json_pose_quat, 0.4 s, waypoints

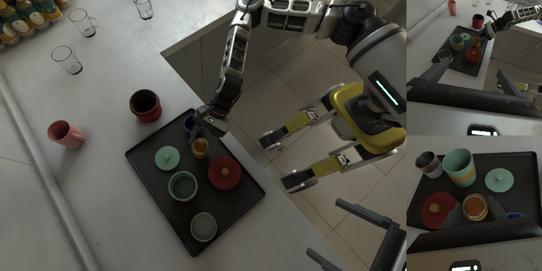R 567 -115 876, 61 41 -68, 56 -83 0, 59. L 423 201 1078, 39 -74 -55, -90 -42 -7, 110. Camera 634 76 1505, -13 -33 -94, -92 39 -1
{"right": {"position": [0.567, -0.115, 0.876], "rotation": [0.119, -0.877, -0.267, -0.382], "gripper": 0.059}, "left": {"position": [0.423, 0.201, 1.078], "rotation": [0.228, 0.734, -0.488, 0.415], "gripper": 0.110}}

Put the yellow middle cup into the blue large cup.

{"right": {"position": [0.561, -0.163, 0.935], "rotation": [0.096, -0.876, -0.199, -0.429], "gripper": 0.049}, "left": {"position": [0.422, 0.201, 1.078]}}
